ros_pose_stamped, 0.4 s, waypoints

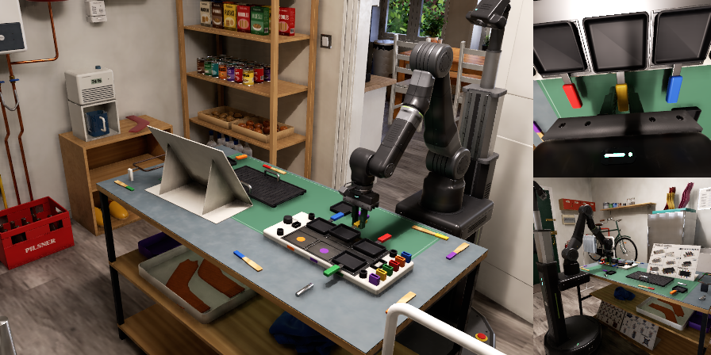R 456 -91 60, 0 0 -100, 0 -100 0, 19. Base. Camera 1712 745 875, -64 -65 -40, -71 70 1
pose: {position: {x: 0.4556, y: -0.0908, z: 0.0595}, orientation: {x: 1.000, y: -0.002, z: 0.000, w: 0.000}}
gripper: {position: 0.0193}
base: {forward: 0.0000, left: 0.0000, turn_left: 0.000}

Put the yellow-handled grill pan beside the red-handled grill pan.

pose: {position: {x: 0.4566, y: -0.0897, z: 0.0591}, orientation: {x: 1.000, y: -0.002, z: 0.001, w: 0.001}}
gripper: {position: 0.0003}
